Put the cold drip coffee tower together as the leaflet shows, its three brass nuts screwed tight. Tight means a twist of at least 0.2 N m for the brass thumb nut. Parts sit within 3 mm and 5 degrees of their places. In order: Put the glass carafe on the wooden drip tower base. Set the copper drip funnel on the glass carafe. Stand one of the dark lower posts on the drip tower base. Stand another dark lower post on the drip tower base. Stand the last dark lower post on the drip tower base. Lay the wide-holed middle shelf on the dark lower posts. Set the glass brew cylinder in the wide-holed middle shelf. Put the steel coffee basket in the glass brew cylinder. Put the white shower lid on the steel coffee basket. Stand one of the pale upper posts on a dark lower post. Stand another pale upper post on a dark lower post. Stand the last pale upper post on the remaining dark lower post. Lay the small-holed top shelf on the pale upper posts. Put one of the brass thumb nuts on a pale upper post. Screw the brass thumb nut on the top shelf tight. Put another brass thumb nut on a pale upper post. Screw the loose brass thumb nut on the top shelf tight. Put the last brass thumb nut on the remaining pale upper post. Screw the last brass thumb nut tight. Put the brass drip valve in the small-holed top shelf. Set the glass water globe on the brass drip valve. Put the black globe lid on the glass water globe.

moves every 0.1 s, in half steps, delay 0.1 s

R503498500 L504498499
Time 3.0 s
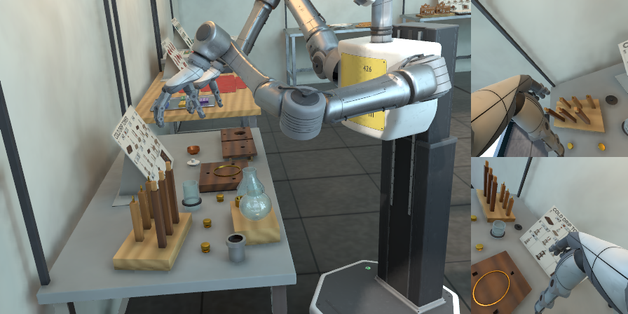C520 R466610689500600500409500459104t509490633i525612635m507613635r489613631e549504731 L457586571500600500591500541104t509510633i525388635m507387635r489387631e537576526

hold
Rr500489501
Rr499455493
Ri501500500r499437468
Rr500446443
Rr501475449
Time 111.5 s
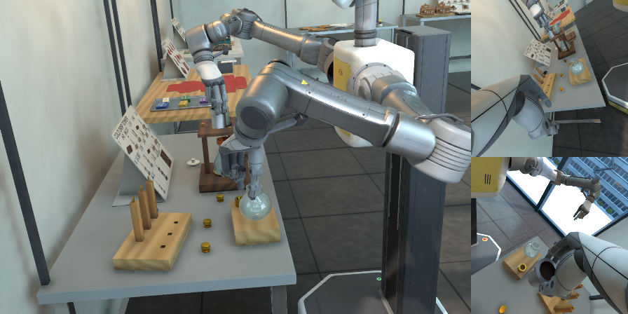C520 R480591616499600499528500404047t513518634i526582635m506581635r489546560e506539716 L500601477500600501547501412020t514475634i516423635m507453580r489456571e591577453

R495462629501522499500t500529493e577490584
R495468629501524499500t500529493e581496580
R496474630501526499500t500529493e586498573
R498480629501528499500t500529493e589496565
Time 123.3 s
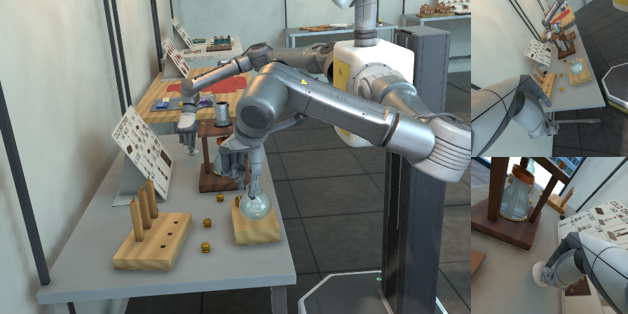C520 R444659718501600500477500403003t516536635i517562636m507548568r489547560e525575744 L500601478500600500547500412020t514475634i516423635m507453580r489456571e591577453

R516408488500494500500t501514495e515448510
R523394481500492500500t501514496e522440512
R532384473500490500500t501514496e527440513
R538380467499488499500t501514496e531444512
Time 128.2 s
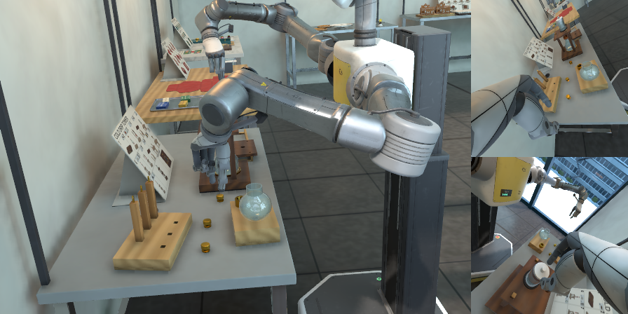C520 R483581686504600497509497400018t515527634i517575635m507547577r489543571e549539752 L481606502501600500547499412020t514475634i516423635m507453580r489456571e574573455

R524452610503546503500m500500502 L432506603500498503500
R520454611503546503500m500500502 L432506603500496503500
R517456608504540502500 L432504603501490501500
R516460601504532502500 L434502601503482500500
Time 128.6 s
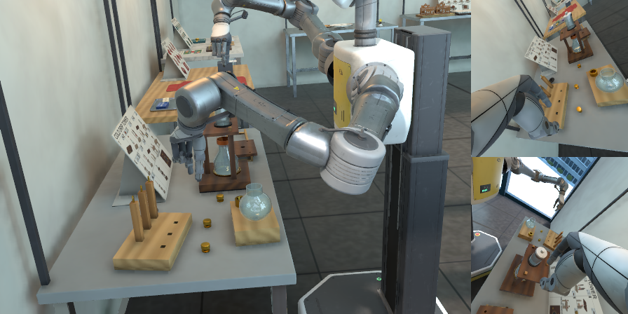C520 R487571709501600498475498403018t515527634i517575635m507547580r489544571e570537757 L466608524501600500549499413020t514475634i516423635m507453580r489456571e552583461

R513466587503528500500 L434502601506474500500
R509472568503522500500 L434502601506470500500
R507482537503512500500 L434504601506464500500
L434506601506458500500
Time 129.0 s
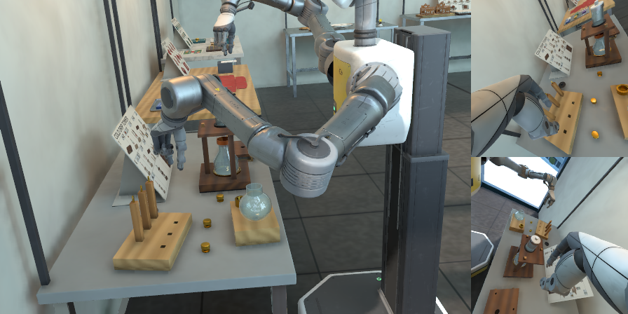C520 R490564727500600499457499410018t515527634i517575635m507547580r489544571e580537758 L452609546504600503565500424020t514475634i516423635m507453580r489456571e532589473

R501498499 L435510600507454499500
L436514599508450500500
L437520596510444502500
L439526590510442502500
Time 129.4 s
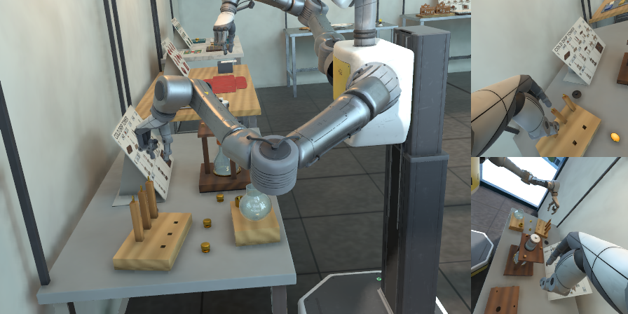C520 R490564727500600500457500410018t515527634i517575635m507547580r489544571e580537758 L437612568504599510587501451020t514475634i516423635m507453580r489456571e516594489

L448532579510444502500
R503498497 L457534565508452503500
L469536546506466503500
L478536529503482503500
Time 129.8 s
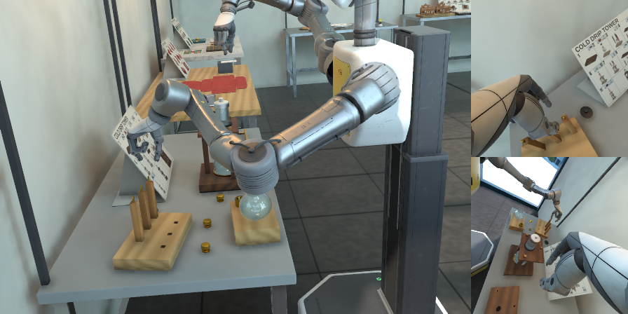C520 R490564728500600500457500410018t515527634i517575635m507547580r489544571e580537758 L426619584500599517599503486020t514475634i516423635m507453580r489456571e507601506

L488536514500492503500
L498532504
L503520500
L503506497
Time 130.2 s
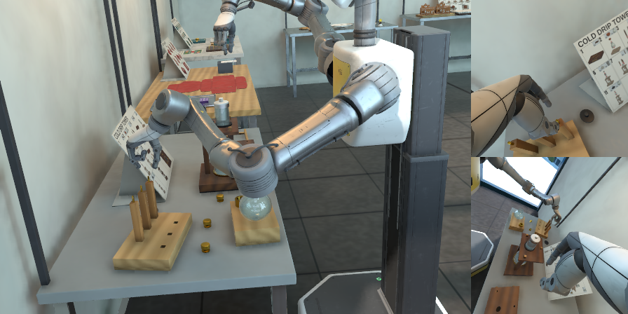C520 R490564727500600500457500410018t515527634i517575635m507547580r489544571e580537758 L424626587498599517600503491020t514475634i516423635m507453580r489456571e506606512

hold
hold
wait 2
R503496494
R502496493
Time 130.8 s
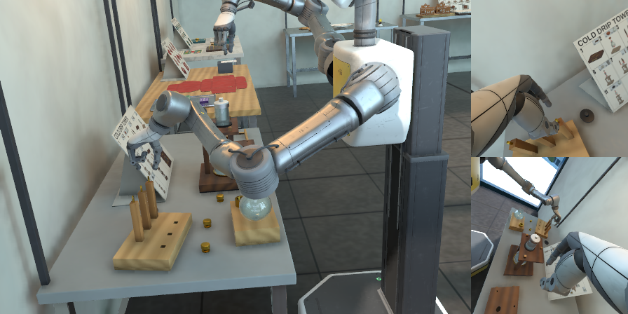C520 R490564727500600500457500410018t515527634i517575635m507547580r489544571e580537758 L424627587498599517600504491020t514475634i516423635m507453580r489456571e506607512

hold
R503498497
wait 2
L502512496
L503530494501500501500
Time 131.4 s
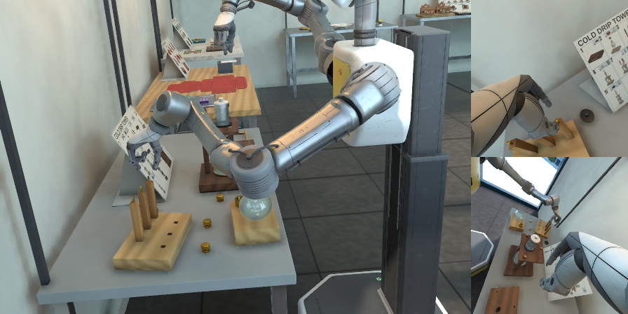C520 R490564727500600500457500410018t515527634i517575635m507547580r489544571e580537758 L424627587498599517600504491020t514475634i516423635m507453580r489456571e506607512

L504540496
L503542497
L501538499
L503530500
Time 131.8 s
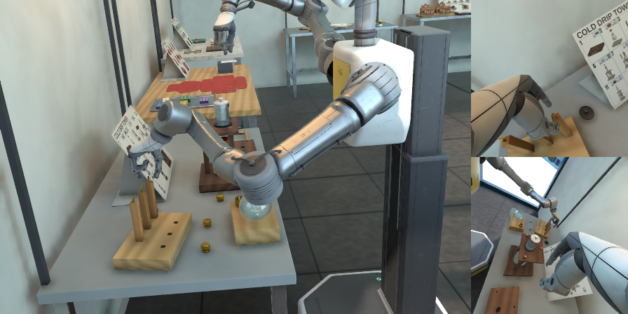C520 R490564727500600500457500410018t515527634i517575635m507547580r489544571e580537758 L424635587497598517600504491020t514475634i516423635m507453580r489456571e508611512

L503522497
L503516497
L501508499
hold
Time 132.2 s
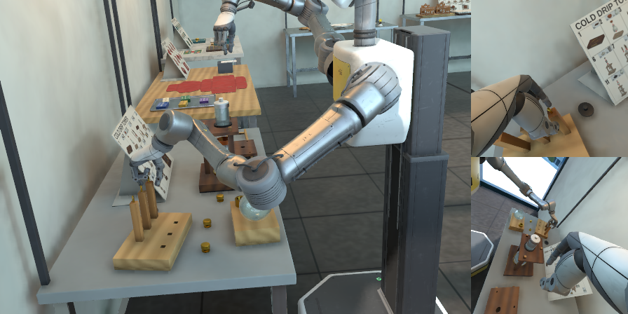C520 R490564727500600500457500410018t515527634i517575635m507547580r489544571e580537758 L424640587497598517600504491020t514475634i516423635m507453580r489456571e510614512

hold
hold
L503502500t500498500i500502500
L503504500t501496500i500504500
hold
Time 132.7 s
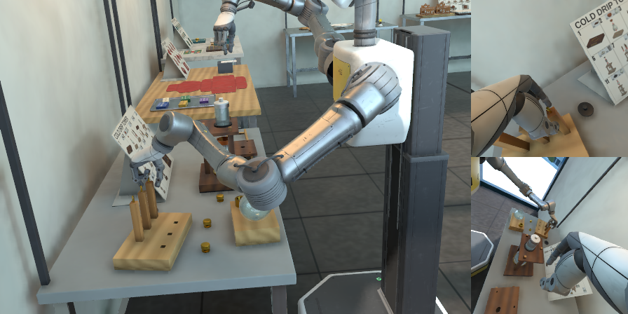C520 R490564727500600500457500410018t515527634i517575635m507547580r489544571e580537758 L424641587497598517600504491020t514475634i516424635m507453580r489456571e510615512

Lt501497500i500504500
Lt501497500i500504500
Li500504500
Lt500497500i500504500
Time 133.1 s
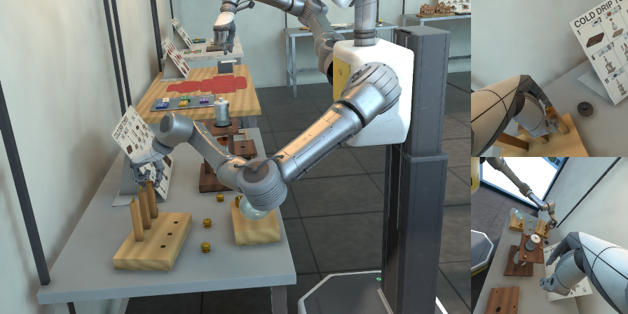C520 R490564727500600500457500410018t515527634i517575635m507547580r489544571e580537758 L424641587497598517600504491013t515470634i517428635m507453580r489456571e510615512

Lt500497500i500504500
Li500504500
Lt500497500i500504500
Lt500501500i500501500
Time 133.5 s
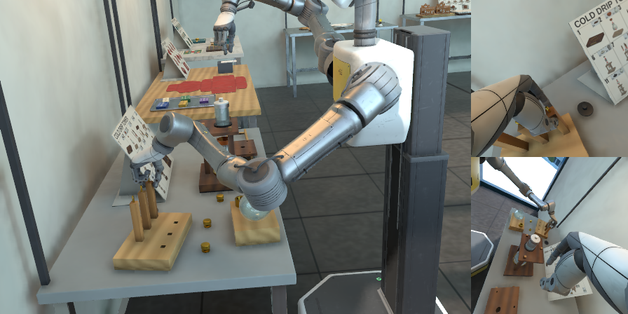C520 R490564727500600500457500410018t515527634i517575635m507547580r489544571e580537758 L424641587497598517600504491008t516467634i517432635m507453580r489456571e510615512

Lt501491498i502510497m500500499r500500499
L501496499t502480493i504519492m500500497r500500497
L501490499t503472490i505526489m500500496
L501480499t503473490r500500497
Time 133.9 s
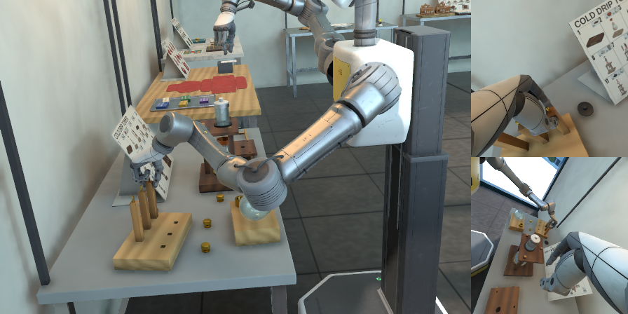C520 R490564727500600500457500410018t515527634i517575635m507547580r489544571e580537758 L424641587497598517600504491005t516466634i518435635m507453578r489456569e510615512

L503472497t503473490m500500497r500500497
L503464497t503473490m500500497r500500497
L501460499t503474490m500500497r500500497
L501464499t503474489m500500497r500499497
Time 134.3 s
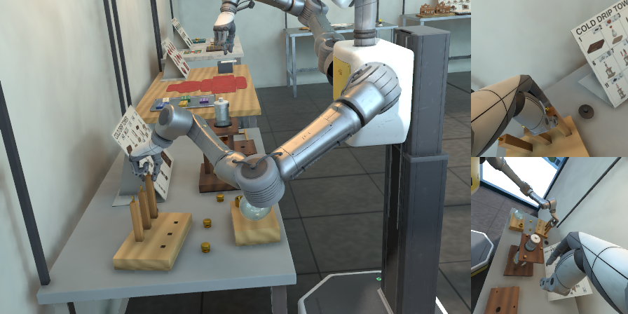C520 R490564727500600500457500410018t515527634i517575635m507547580r489544571e580537758 L424635587497598517600504491005t516465634i517435635m507453574r489456566e509613512

L501470499t503474489m500500497r500499497
L503482497t503474490m500500497r500499497
Lt503474490m500500497r500499497
Lt503474490m500499497
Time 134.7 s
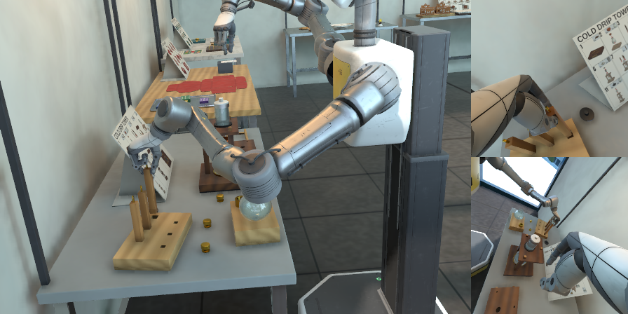C520 R490564727500600500457500410018t515527634i517575635m507547580r489544571e580537758 L424630587497598517600504491005t516465633i517435635m507453571r489455562e508610512

L501498499t503474490r500499499
L504496502500502500500t502474490
L510484513500508500500t502474490m500499499
L516468526500516500500t502474490
L526452542500526500500t502474490
